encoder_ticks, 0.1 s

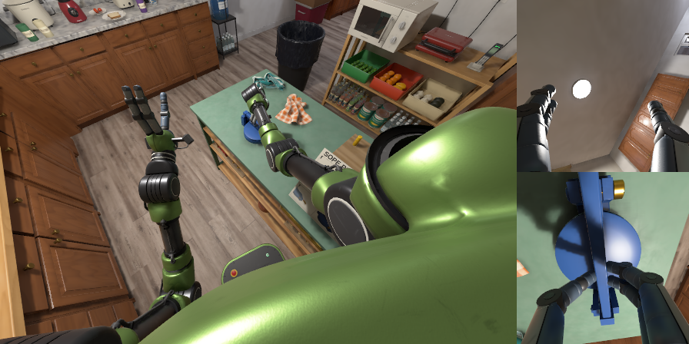R joints 7 44 52 -32 -76 -106, 758 -345 100, 13 10 -99, -25 97 6, 10, tips 0 -15 145, 12 11 146, -12 11 146. L joints -20 0 135 0 -35 -1, 556 48 535, 61 -23 76, 72 -26 -65, 126, tips 0 75 145, 12 -74 147, -12 -74 147. Torso joints 689. Base. Camera 96 -30 818, 45 -22 -87, -43 -90 0
2127,2551,2639,1686,1181,843,10,0,-15,145,12,11,146,-12,11,146,1822,2044,3589,2053,1648,2040,126,0,75,145,12,-74,147,-12,-74,147,689,0,0,2048

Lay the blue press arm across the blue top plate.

2127,2551,2632,1684,1188,847,0,0,10,132,12,-12,133,-12,-11,135,1822,2043,3589,2053,1649,2040,126,0,75,145,12,-74,147,-12,-74,147,689,0,0,2048
